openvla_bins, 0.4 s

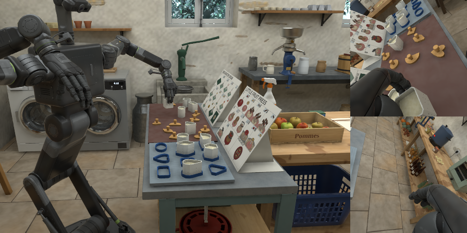R -298 -50 855, 0 95 31, 89 14 -43, 96, tips 15 -12 123, 21 106 124, 4 106 125, -13 107 122, -28 104 102. L -44 -103 1829, 0 95 32, -34 -30 89, 47, tips 15 -15 124, 24 -77 125, 6 -77 125, -10 -41 57, -21 -40 52. Base. Camera 587, 0 -95 -32

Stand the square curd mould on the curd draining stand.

128 128 128 128 128 128 255 128 128 128 128 128 128 128 128 128 128 128 128 128 128 128 128 119 125 128 128 128 85 128 128 128 128 127 129 128 128 128 128 127 127 128 128 128 128 128 128
